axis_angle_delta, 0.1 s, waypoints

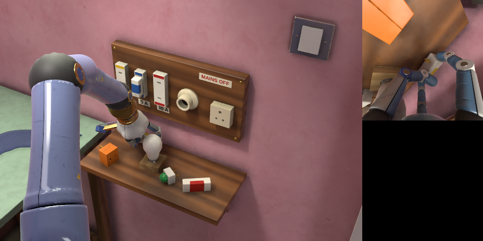R 663 218 829, 42 1 -91, 91 3 42, 55, tips 0 21 113, 38 19 148, -39 18 148. Camera -210 -335 1672, 72 35 -60, 43 -90 0

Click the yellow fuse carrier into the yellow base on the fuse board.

position: -0.3 0.0 0.8; rotation: 0.07 -0.47 0.88 0.2; gripper: 4.0; thumb: 0.0 0.0 0.0; index: -1.4 -0.3 -0.2; middle: 1.3 -0.3 -0.2
